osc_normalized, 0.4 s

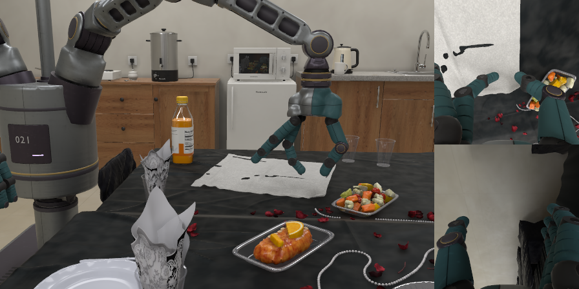R 742 125 49, 0 0 -100, 0 100 0, 202, tips 0 -119 232, 37 116 235, 0 116 235, -37 116 235. L 359 964 27, 1 1 -100, 34 94 1, 41, tips 0 36 232, 37 -164 207, 0 -33 235, -37 -164 207. Camera 1581 776 364, -97 -7 -22, -8 100 0

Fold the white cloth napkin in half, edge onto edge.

[0.001, 0.004, -0.001, 0.000, 0.000, 0.000, -1.00, 0.000, 0.000, 0.000, 0.000, 0.000, 0.000, 0.000, 0.000, 0.000, 0.000, 0.000, 0.000, -0.008, -0.019, -0.222, 0.000, 0.000, 0.000, 0.59, 0.000, 0.000, 0.000, 0.000, 0.000, 0.000, 0.000, 0.000, 0.000, 0.000, 0.000, 0.000]
